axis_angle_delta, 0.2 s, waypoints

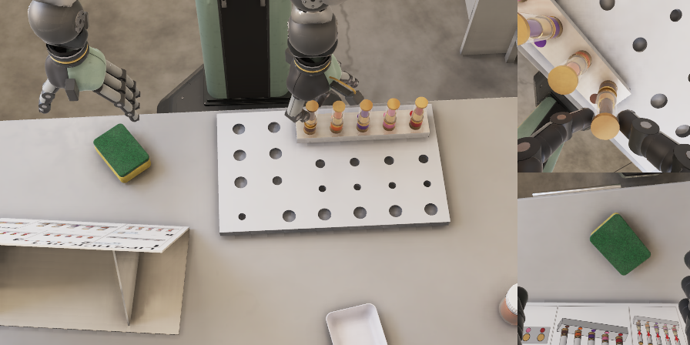R 450 -251 1076, 0 0 -100, 0 100 0, 126, tips 0 -75 145, 23 74 147, 0 74 147, -23 74 147. L 428 121 1009, -4 4 -100, 71 -70 -5, 17, tips 0 20 144, 23 -85 142, 0 -15 146, -23 -91 138. Base. Camera 1197 31 2255, -46 0 -89, 3 100 -2

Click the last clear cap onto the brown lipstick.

right position: 0.0 0.0 0.0; rotation: -0.18 -0.67 0.72 0.1
left position: -0.1 0.0 -0.7; gripper: 0.2; thumb: 0.0 -0.4 -0.1; index: 0.0 0.0 0.0; middle: 0.0 0.6 -0.2; ring: 0.0 0.0 0.0
base: 0.0 0.0 0.0
